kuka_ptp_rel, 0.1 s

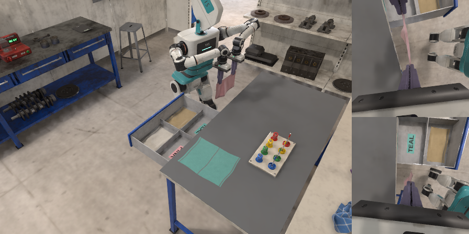R joints 101 32 -81 98 -78 103 -32, 445 -126 1012, 0 1 -100, -98 -17 0, 2. L joints 120 20 -103 97 117 -85 -7, 416 47 1010, 0 0 -100, -98 -17 0, 2. Torso joints 321. Base. Camera 1488 -1270 2052, -60 42 -67, 59 81 -2

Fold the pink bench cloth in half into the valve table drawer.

R: GRIP(1.9)
L: PTP_REL {A1 -0.02, A2 -0.05, A3 -0.01, A4 -0.06, A5 0.00, A6 -0.01, A7 -0.01}
L: GRIP(1.3)
SET_base({forward -30.3, left 0.2, turn_left -0.64})
